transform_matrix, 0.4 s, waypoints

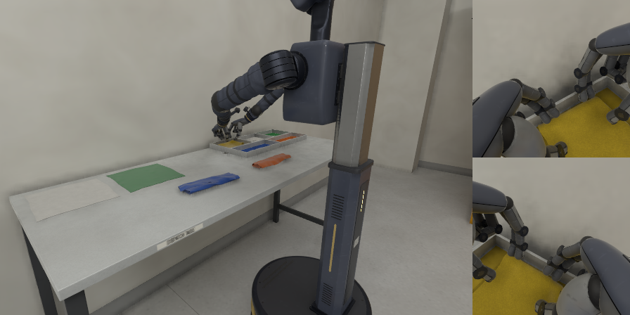R 693 -209 862, 4 38 -92, 98 14 10, 32, tips 15 23 125, 24 70 125, 6 71 125, -10 40 66, -22 39 60. L 693 -133 862, 4 -38 -92, -99 14 -10, 32, tips 15 -23 124, 24 -70 125, 6 -71 126, -10 -40 66, -21 -39 59. Base. Camera -443 955 1211, 66 -69 -29, -72 -69 0
right matrix: -0.168 0.985 0.042 0.693 0.914 0.140 0.381 -0.209 0.369 0.103 -0.924 0.862; gripper: 0.032; thumb: 0.015 0.023 0.125; index: 0.024 0.070 0.125; middle: 0.006 0.071 0.125; ring: -0.010 0.040 0.066; little: -0.022 0.039 0.060
left matrix: -0.166 -0.985 0.044 0.693 -0.915 0.137 -0.379 -0.133 0.367 -0.103 -0.925 0.862; gripper: 0.032; thumb: 0.015 -0.023 0.124; index: 0.024 -0.070 0.125; middle: 0.006 -0.071 0.126; ring: -0.010 -0.040 0.066; little: -0.021 -0.039 0.059
base: 0.000 0.000 0.000

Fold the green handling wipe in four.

right matrix: -0.179 0.981 0.078 0.671 0.923 0.140 0.359 -0.217 0.341 0.136 -0.930 0.892; gripper: 0.033; middle: 0.007 0.070 0.125; ring: -0.010 0.040 0.065; little: -0.021 0.040 0.059
left matrix: -0.179 -0.980 0.087 0.671 -0.924 0.137 -0.357 -0.125 0.337 -0.145 -0.930 0.891; thumb: 0.015 -0.023 0.125; index: 0.024 -0.070 0.126; middle: 0.007 -0.070 0.126; little: -0.021 -0.039 0.060
